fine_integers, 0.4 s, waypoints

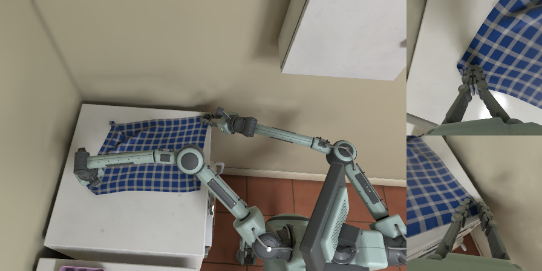R 596 421 871, 47 65 -60, 81 -58 0, 24. L 277 823 869, 9 8 -99, 65 -76 0, 0. Camera -124 434 2070, 47 0 -88, 6 -100 3
59560,42149,87145,-22155,-11344,-11105,2376,27710,82282,86923,-29046,-10694,-1737,0

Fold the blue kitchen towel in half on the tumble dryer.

58778,42936,86714,-22329,-11427,-10961,1399,27754,82393,86624,-29063,-10688,-1709,0
